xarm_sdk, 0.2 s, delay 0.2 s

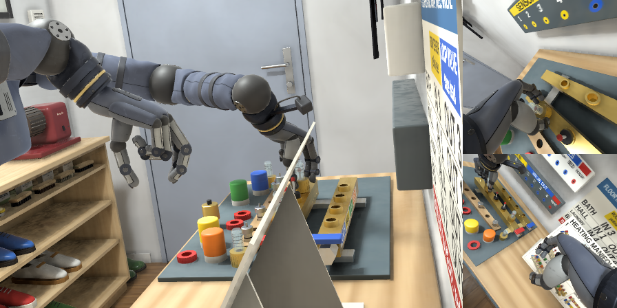R 458 -221 214, 0 1 -100, 98 20 0, 40, tips 15 19 124, 24 74 125, 7 74 125, -10 40 66, -22 39 59. L 653 156 81, 1 -1 -100, -55 -83 0, 36, tips 15 -21 124, 24 -73 125, 6 -72 125, -10 -40 66, -21 -39 60. Base. Camera 688 -990 399, -15 97 -21, 98 12 -14
right.set_servo_cartesian([458.2, -220.6, 213.8, 179.8, -0.3, 101.7])
right.set_gripper_position(358)
right.move_thumb(15.1, 19.0, 124.2)
right.move_index(23.7, 74.4, 124.9)
right.move_middle(6.5, 74.4, 124.7)
right.move_ring(-10.2, 40.5, 65.9)
right.move_little(-21.8, 39.0, 59.4)
left.set_servo_cartesian([652.9, 155.8, 80.8, 179.8, -0.7, -33.6])
left.set_gripper_position(320)
left.move_thumb(15.1, -21.1, 124.1)
left.move_index(23.6, -72.6, 124.9)
left.move_middle(5.9, -71.8, 125.1)
left.move_ring(-9.9, -40.2, 65.6)
left.move_little(-21.5, -39.3, 59.5)
base.move(0.0, 0.0, 0.0)

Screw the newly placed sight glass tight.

right.set_servo_cartesian([458.2, -220.4, 213.9, 179.8, -0.3, 101.7])
right.move_thumb(15.3, 19.1, 124.2)
right.move_index(23.7, 74.6, 124.9)
right.move_middle(6.6, 74.2, 124.4)
right.move_ring(-10.3, 40.8, 65.9)
right.move_little(-21.5, 38.9, 59.4)
left.set_servo_cartesian([650.9, 155.7, 79.7, 179.9, -0.1, -21.3])
left.set_gripper_position(109)
left.move_thumb(16.2, -32.8, 122.6)
left.move_index(23.6, -66.8, 125.0)
left.move_middle(6.0, -65.1, 123.7)
left.move_ring(-9.9, -40.2, 62.6)
left.move_little(-21.5, -39.3, 56.5)
base.move(0.1, 0.0, 0.0)
